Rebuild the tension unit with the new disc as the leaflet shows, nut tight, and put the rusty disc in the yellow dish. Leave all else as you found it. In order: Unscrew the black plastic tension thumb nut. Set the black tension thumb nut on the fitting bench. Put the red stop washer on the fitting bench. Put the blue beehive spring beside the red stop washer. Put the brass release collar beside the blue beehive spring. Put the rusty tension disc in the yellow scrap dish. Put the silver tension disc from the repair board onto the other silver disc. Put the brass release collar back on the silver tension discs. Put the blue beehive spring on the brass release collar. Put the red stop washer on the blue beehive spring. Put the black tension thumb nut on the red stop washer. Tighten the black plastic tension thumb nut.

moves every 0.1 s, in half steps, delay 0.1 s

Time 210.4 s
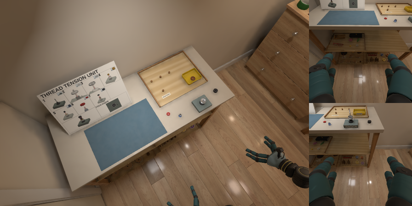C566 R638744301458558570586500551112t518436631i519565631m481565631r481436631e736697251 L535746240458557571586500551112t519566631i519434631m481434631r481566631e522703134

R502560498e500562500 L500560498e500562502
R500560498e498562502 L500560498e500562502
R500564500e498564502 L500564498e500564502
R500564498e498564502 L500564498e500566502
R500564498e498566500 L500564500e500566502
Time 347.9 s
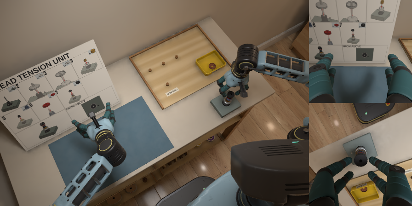C566 R576740377500600500402500482034t519475631i519525631m481525631r481475631e648691353 L447728342458557571586500551112t519566631i519434631m481434631r481566631e435687236

R486500492502400500500
R484500488500378500500
R484500482500364500500
R486498478500356500500
R488498476500352500500
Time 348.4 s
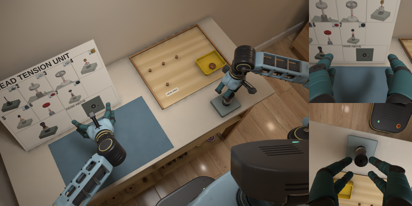C566 R573740376500600500433500426034t519475631i519525631m481525631r481475631e646692354 L447728342458557571586500551112t519566631i519434631m481434631r481566631e435687236

R492498474500352500500
R498500474500352500500
R504500474500352500500
R508500476500352502500
R512500478500352502500
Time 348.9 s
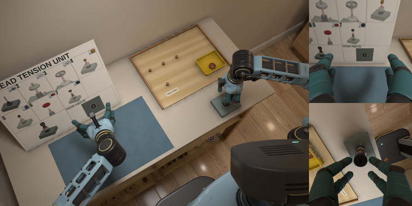C566 R571740371500600500525500403034t519475631i519525631m481525631r481475631e646692354 L447728342458557571586500551112t519566631i519434631m481434631r481566631e435687236

R516500480500352500500
R522500484500350500500
R524500488500350500500
R526500494500352500500
R526500498500352500500
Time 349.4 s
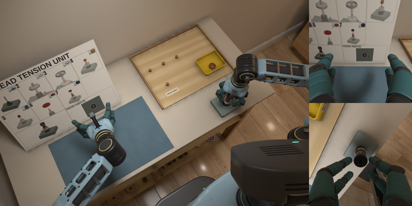C566 R575740368500600500595500468034t519475631i519525631m481525631r481475631e649689352 L447728342458557571586500551112t519566631i519434631m481434631r481566631e435687236

R524500502502352500500
R522498508500352500500
R520498512500352500500
R518498516500352500500
R516498518500350500500
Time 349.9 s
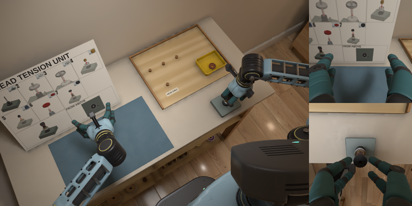C566 R579740369500600500579500561034t519475631i519525631m481525631r481475631e653686349 L447728342458557571586500551112t519566631i519434631m481434631r481566631e435687236

R512498520500350502500
R508498522500350502500
R502498522500352500500
R498498520502354500500e490500510
R494498518502366500500
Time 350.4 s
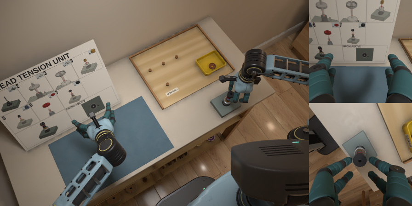C566 R581740373500600499492501600034t519475631i519525631m481525631r481475631e654685348 L447728342458557571586500551112t519566631i519434631m481434631r481566631e435687236

R492498516502380500500
R492498510500404500500
R492498508500426500500
R494500504500452500500
hold
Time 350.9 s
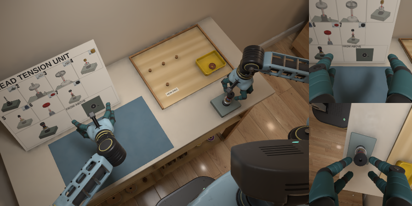C566 R580740376500600500425500566034t519475631i519525631m481525631r481475631e652686350 L447728342458557571586500551112t519566631i519434631m481434631r481566631e435688236

hold
hold
hold
hold
R500498496t500510500i500490500m500495500r500505500
R500498494
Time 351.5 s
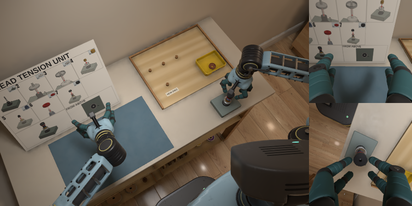C566 R579740377500600500418500557034t519475631i519525631m481525631r481475631e651687351 L447728342458557571586500551112t519566631i519434631m481434631r481566631e435688236

Rt500504500i500495500m500495500r500505500
Rt500498500i500500499m500495500r500505500
Rm500495500r500505500
Rt500504499i500493498m500496499r500504499
Rt500511497i500484495m500489496r500511496
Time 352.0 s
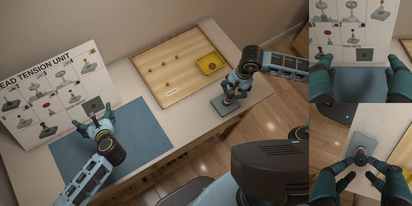C566 R579740376500600500418500557026t518479631i519522631m481518631r481482631e651686351 L447728343458557571586500551112t519566631i519434631m481434631r481566631e435688236

Rt500516495i500476491m500482492r500518492
Rt500516494i500475490m500483492r500517492
Rt500516494i500474489m500488494r500512494
Rr500509496
hold
R500498498500502500500
R502498498500512500500
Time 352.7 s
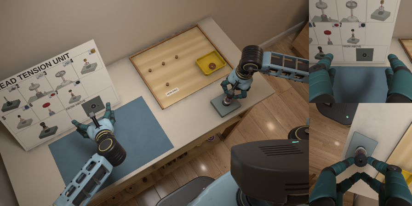C566 R579740376500600500418500557021t518482631i519520631m481506627r481494627e651686351 L447728342458557571586500551112t519566631i519434631m481434631r481566631e435687236

R504498496500528500500
R506498494500548500500
R508498490500568500500
R510498486500590500500
R510498482500608500500
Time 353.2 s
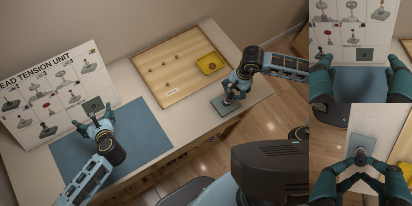C566 R580740376500600500432500573021t518482631i519519631m481506627r481494627e652686350 L447728342458557571586500551112t519566631i519434631m481434631r481566631e435688236

R508500478500620500500
R504500476500626500500
R500500476500628500500
R498500476500628500500
R494500478500628500500
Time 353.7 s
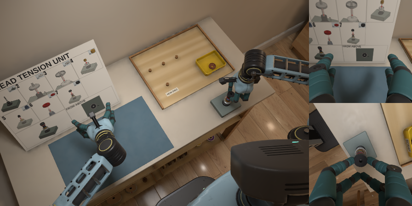C566 R581740372500600500502500600021t518482631i519519631m481506627r481494627e654685348 L447728342458557571586500551112t519566631i519434631m481434631r481566631e435687236

R490500478500628500500
R488498480500628500500
R486500482500628502500
R482500486498630502500
R480500488498630500500
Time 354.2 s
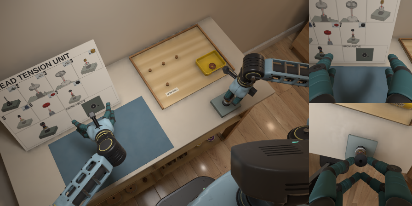C566 R579740368500600500576500564021t518482631i519520631m481506627r481494627e653686349 L447728343458557571586500551112t519566631i519434631m481434631r481566631e435688236

R478500492498630500500e482512516
R478500496500628500500
R478500500500628500500
R480498504500628500500
R480498508500630500500
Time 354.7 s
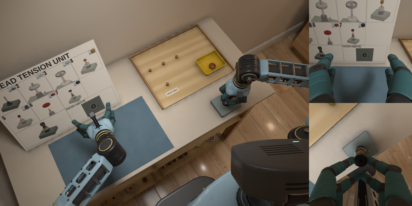C566 R575740368500600500599500484021t518482631i519519631m481506627r481494627e650688351 L447728342458557571586500551112t519566631i519434631m481434631r481566631e435687236

R482498510500630500500
R484500512500630500500
R488500514500628500500
R490500516500628500500
R494500518500628500500
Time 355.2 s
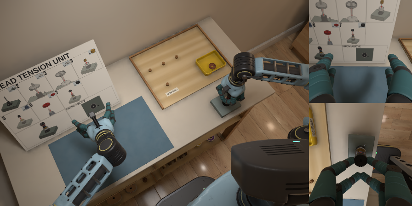C566 R572740370500600500552500415021t518482631i519519631m481506627r481494627e647691354 L447728343458557571586500551112t519566631i519434631m481434631r481566631e435687236

R498500520500630500500
R500500520500630500500
R504500518500630500500
R508500516500628500500
R512500516500628500500
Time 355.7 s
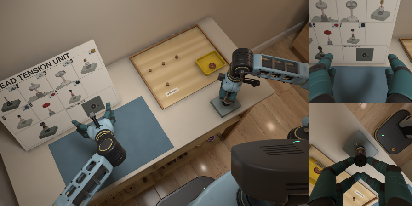C566 R571740374500600500469500405021t518482631i519519631m481506627r481494627e645693354 L447728342458557571586500551112t519566631i519434631m481434631r481566631e435687236

R514500514500626500500e510490496
R516500510500616500500
R516500506500602500500
R512500504500582500500
R510500500500562500500
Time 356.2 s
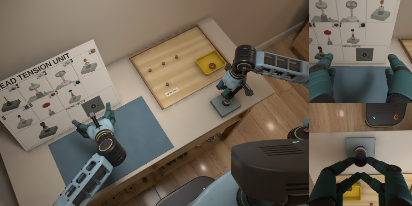C566 R574740377500600500410500456021t518482631i519519631m481506627r481494627e647691353 L447728342458557571586500551112t519566631i519434631m481434631r481566631e435687236

R506500500500540500500
hold
hold
hold
hold
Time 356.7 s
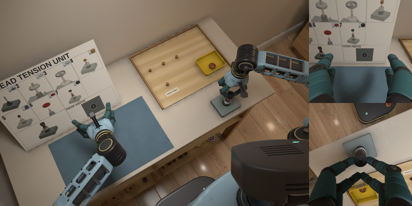C566 R576740377500600500402500483021t518482631i519519631m481506627r481494627e648691353 L447728342458557571586500551112t519566631i519434631m481434631r481566631e435687236

hold
Rt500508498i500487496m500495498r500505498
Rt500499500i500499500m500499500r500499500
Rt500498500i500502500m500502500r500498500
Rt500496500i500504500m500504500r500496500
Rt500494500i500507500m500511502r500489502
Rt500494500i500505500m500513503r500487503
Rt500498500i500502500m500512503r500488503
Rt500501500m500509502r500492502
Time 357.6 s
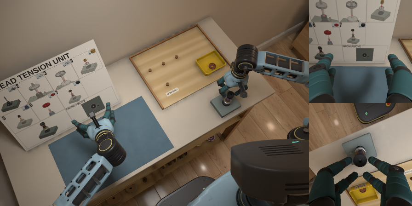C566 R575741377500600500401500483035t518474631i519525631m481515629r481484629e648691353 L447728342458557571586500551112t519566631i519434631m481434631r481566631e435687236

Rr500495501
Rr500497501
R500498498500492500500m500502501
R498498496502478500500
R494500496502458500500m500501500r500499500
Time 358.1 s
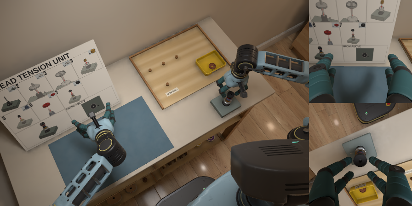C566 R575741377500600500402500482034t518475631i519526631m481524631r481476631e648691353 L447728342458557571586500551112t519566631i519434631m481434631r481566631e435687236

R490500494500436500500
R486500492500410500500
R484500488500386500500
R484500484500368500500
R486500480500360500500
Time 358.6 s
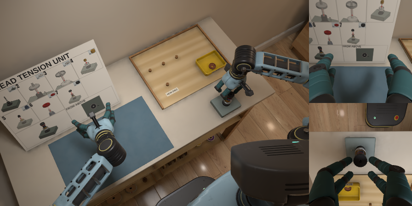C566 R573741377500600500419500442034t518475631i519526631m481525631r481475631e646692354 L447728342458557571586500551112t519566631i519434631m481434631r481566631e435687236

R488498478500356500500
R494498476502354500500
R498496474502352502500
R504498474500352502500
R508498474500352500500
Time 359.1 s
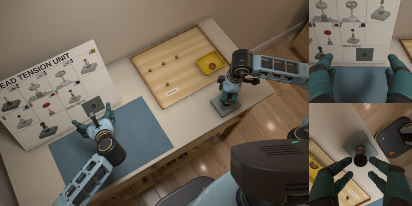C566 R571741373500600500500500400034t518475631i519525631m481525631r481475631e645692354 L447728342458557571586500551112t519566631i519434631m481434631r481566631e435687236

R512498478500354500500
R514498480500354500500
R518498482500354500500
R522500486500352500500
R524500490500352500500
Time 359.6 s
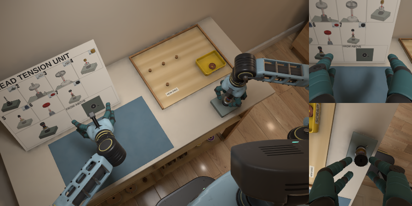C566 R573740368499600500583500445034t518475631i519525631m481525631r481475631e648690353 L447728342458557571586500551112t519566631i519434631m481434631r481566631e435687236

R526500494500352500500
R526498500500352500500
R526498506502352500500
R522498510500354502500
R520498514500354500500
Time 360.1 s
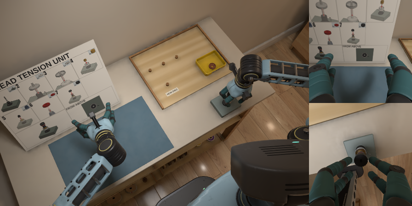C566 R578740368500600500592500539034t518475631i519525631m481525631r481475631e652687350 L447728342458557571586500551112t519566631i519434631m481434631r481566631e435687236

R516500516500354500500
R512500520502352500500
R508498522500352500500
R504498524500352500500
R500498524500352500500e492500508
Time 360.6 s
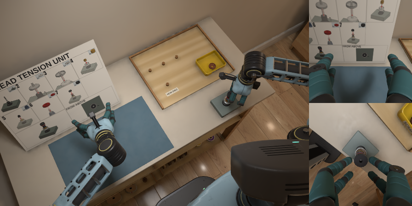C566 R581740371500600500519500598034t518475631i519525631m481525631r481475631e654685348 L447728342458557571586500551112t519566631i519434631m481434631r481566631e435687236

R494498520500360500500
R492498516502374500500
R490500512502396500500
R492500508500418500500
R494500504500444500500
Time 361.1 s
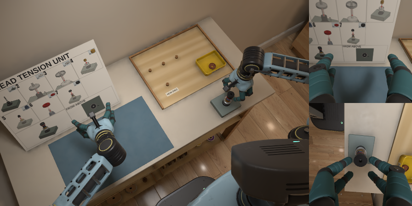C566 R580740376500600500435500576034t518475631i519525631m481525631r481475631e652686350 L447728342458557571586500551112t519566631i519434631m481434631r481566631e435687236

R496498502500468500500
R498498500
hold
hold
hold
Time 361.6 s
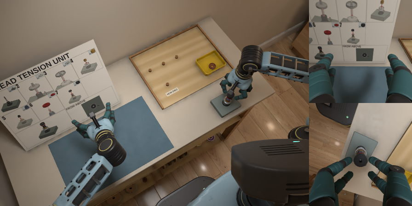C566 R579740376500600500418500558034t518475631i519525631m481525631r481475631e651687351 L447728342458557571586500551112t519566631i519434631m481434631r481566631e435687236

Rt500505500i500494500m500495500r500505500
Rm500490500
Rt500506500i500494500m500496500r500505500
Rt500506500i500494500m500495500r500505500
Rt500501500i500499500m500497500r500505500
Rt500504498i500493497m500495498r500505498
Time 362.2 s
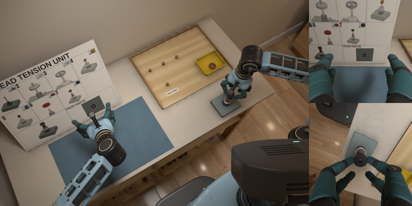C566 R579740376500600500418500558024t518480632i519521632m481518631r481481631e651687351 L447728342458557571586500551112t519566631i519434631m481434631r481566631e435687236

Rt500510496i500484494m500488495r500512495
Rt500516494i500476490m500481492r500518492
Rt500516494i500476490m500483492r500516492
Rt500516494i500476490m500489495r500511495
hold
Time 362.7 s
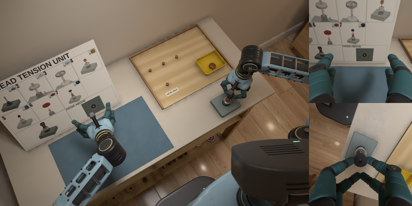C566 R579740376500600500418500558021t518481631i519519631m481505626r481494627e651687351 L447728342458557571586500551112t519566631i519434631m481434631r481566631e435687236

hold
R502498496500512500500
R504498496500526500500
R506498492500548500500
R508498488500568500500
R510498486500590500500
R510498482500608500500
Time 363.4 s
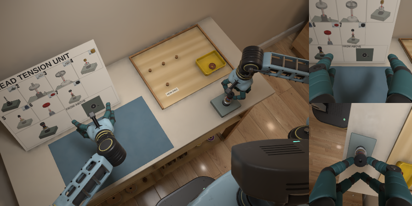C566 R580740376500600500432500573021t518481631i519519631m481505627r481494627e652686350 L447728342458557571586500551112t519566631i519434631m481434631r481566631e435687236

R506498478500620500500
R504498476500626500500
R500498476500628500500
R498498476500628500500
R494500478500628500500
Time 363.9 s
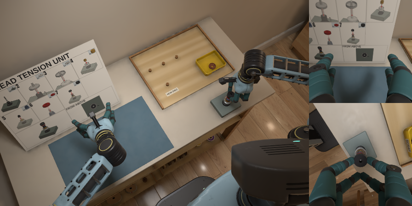C566 R581740372500600500502500600021t518482631i519519631m481505627r481494627e654685348 L447728343458557571586501551112t519566631i519434631m481434631r481566631e435687236

R492500478500630502500
R488500482500630502500
R486500484500630502500
R482500486498628500500
R482500488498628500500e482510516
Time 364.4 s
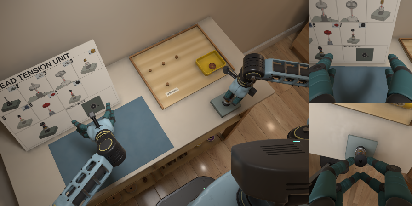C566 R579740369500600500577500564021t518482631i519519631m481505627r481494627e653686349 L447728342458557571586500551112t519566631i519434631m481434631r481566631e435687236

R480500492498628500500
R480500496500630500500
R480500500500630500500
R480498504500630500500
R482498508500628500500
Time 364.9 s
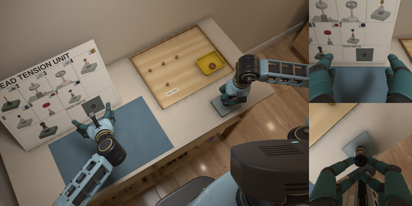C566 R575741368500600500599500484021t518482631i519519631m481505627r481494627e650688351 L447728342458557571586500551112t519566631i519434631m481434631r481566631e434688236

R482498510500628500500
R486498512500628500500
R488500514500630500500
R492500518500630500500
R494498520500630500500i500475489
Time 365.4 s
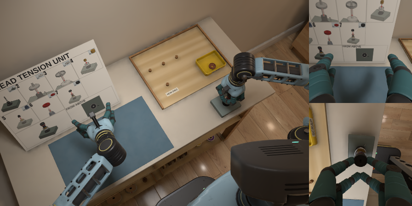C566 R572740370500600500552500415021t518482631i519519631m481505627r481494627e647691354 L447728343458557571586500551112t519566631i519434631m481434631r481566631e435688236

R498498520500628500500
R502498518500628500500
R506498518500628500500
R508500516500628500500
R512500514502630500500
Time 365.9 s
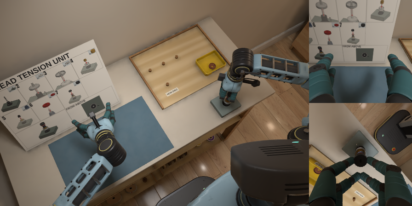C566 R572741374500600500469499405021t518482631i519519631m481505627r481494627e645693354 L447728342458557571586500551112t519566631i519434631m481434631r481566631e435688236

R514500512500628500500
R514500510500616500500
R514500506500602500500
R512500504500580500500
R508498502500562500500
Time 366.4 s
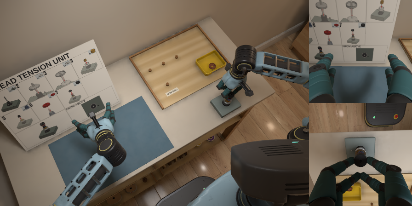C566 R574741377500600500410500456021t518482631i519519631m481505627r481494627e647692353 L447728342458557571586500551112t519566631i519434631m481434631r481566631e435688236

R506498500500538500500
R502498500
R500498500500508500500
hold
hold
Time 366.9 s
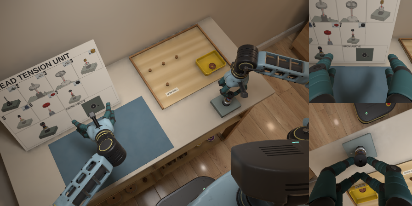C566 R576741377500600500402500483021t518481631i519519631m481505627r481494627e648692353 L447728342458557571586500551112t519566631i519434631m481434631r481566631e435688236

hold
Rt500508498i500487496m500495498r500505498
Rt499500500i500501500m500499500r500499500
Rt500498500i500502500m500502500r500498500
R500500498t500496500i500504500m500504500r500496500
Rt501494500i500506500m500512502r500490502
Rt501494500i500504500m500514503r500487503
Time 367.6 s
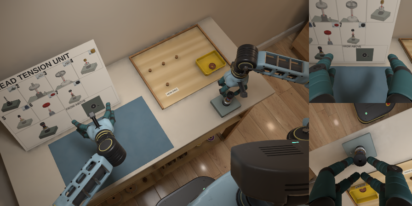C566 R575741378500600500401500483029t518477631i519522631m481508627r481490627e648692353 L447728342458557571586500551112t519566631i519434631m481434631r481566631e434688236

Rt500498500m500513503r500488503
Rt500501500m500509502r500492502
Rr500495501
Rm500503501
R500498498500492500500
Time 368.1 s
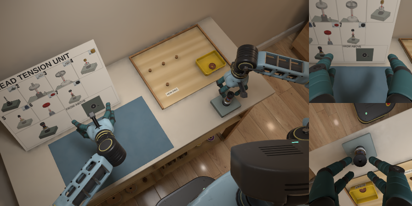C566 R575741377500600500401500483034t519475631i519525632m481523631r481477631e648692353 L447728342458557571586500551112t519566631i519434631m481434631r481566631e434688236

R498498498500478500500
R494498498502458500500m500501500e494496506
R490500496502436500500
R488500492502410500500
R486498486500386500500
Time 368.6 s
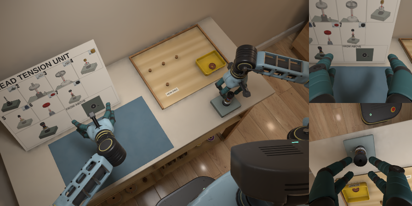C566 R574741377500600500408500461034t519475631i519525632m481525631r481476631e647692353 L447728342458557571586500551112t519566631i519434631m481434631r481566631e434688236

R486498482500368500500
R486498480500360500500
R488500476500356500500
R492500474502354500500
R498500474502352500500
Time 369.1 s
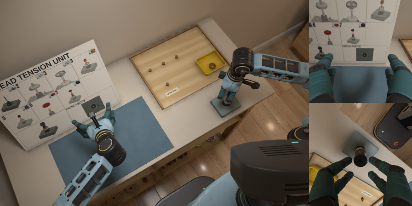C566 R572741374500600500471500404034t519475631i519525632m481525631r481476631e646692354 L447728342458557571586500551112t519566631i519434631m481434631r481566631e435688236

R502498474500352500500
R506498474500352500500
R510498476500354500500
R514498478500354500500
R518498484500354500500
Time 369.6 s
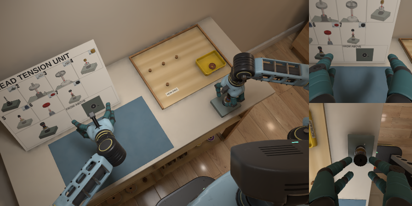C566 R572741369500600500564500423034t519475631i519525632m481525631r481476631e647691354 L447728342458557571586500551112t519566631i519434631m481434631r481566631e435688236

R522498488500352500500
R524498492500352500500
R526498496500352500500
R526500500500352500500
R526500504500354500500
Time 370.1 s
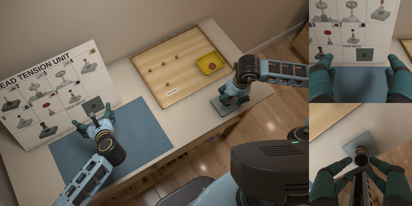C566 R576740367500600500599500511034t519475631i519525632m481525631r481476631e651689351 L447728342458557571586500551112t519566631i519434631m481434631r481566631e435688236

R522500510500354500500
R520500514500354500500
R518500516500352500500
R514500518500352500500
R510500520500352502500e500490500
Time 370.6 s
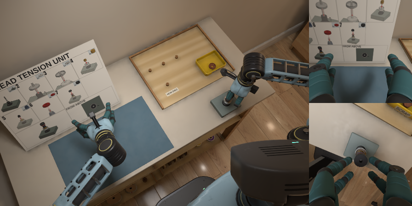C566 R581741370500600500547500588034t519475631i519525632m481525631r481476631e654686348 L447728342458557571586500551112t519566631i519434631m481434631r481566631e435688236

R504498522500352502500
R498498524502352502500
R494498522502360500500
R492500518502374500500
R490500512502396500500
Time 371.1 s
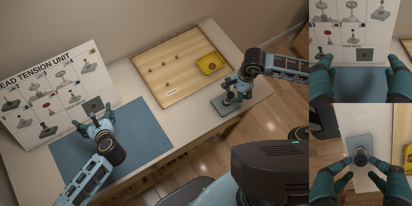C566 R581741375500600500454500589034t519475631i519525632m481525631r481476631e653685349 L447728342458557571586500551112t519566631i519434631m481434631r481566631e435688236

R492500508500418500500
R494500504500444500500
R496498502500468500500
hold
R500498498
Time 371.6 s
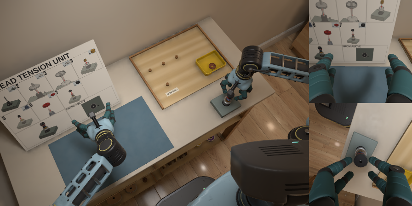C566 R579741376500600500419500559034t519475631i519525631m481525631r481476631e651687350 L447728342458557571586500551112t519566631i519434631m481434631r481566631e435688236

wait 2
R502500498
Rt500505500i500494500m500494500r500504501
Rm500490500
Rt500505500i500494500m500495500r500505500
Rt500505500i500499500m500495500r500506500
